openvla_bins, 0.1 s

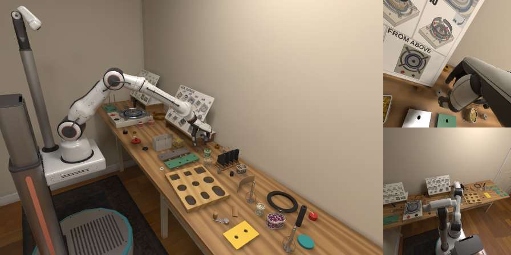R 62 103 1426, -5 91 41, 94 -10 34, 29, tips 21 31 177, 21 102 178, 9 61 105, -14 57 94, -30 56 85. Base. Camera 748, 5 -91 -41

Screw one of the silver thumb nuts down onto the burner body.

127 133 131 128 128 128 54 128 128 128 128 128 128 128 128 128 128 128 128 128 128 128 128 128 128
